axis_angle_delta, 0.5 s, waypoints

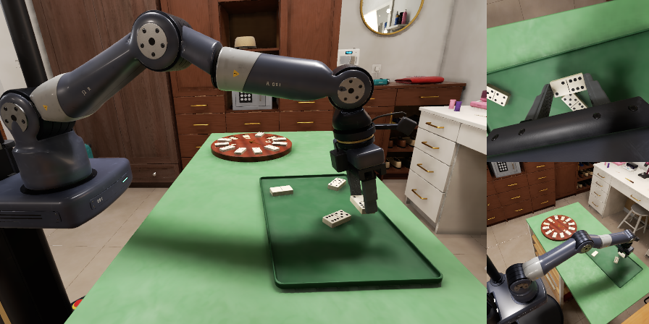R 775 -89 56, 23 2 -97, 12 -99 0, 53. Base. Camera 583 -564 316, -9 93 -35, 100 8 -4

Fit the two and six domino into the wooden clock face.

position: -9.2 16.8 1.5; rotation: 0.10 -0.09 0.99 10.2; gripper: 4.3
base: 0.0 0.0 0.0
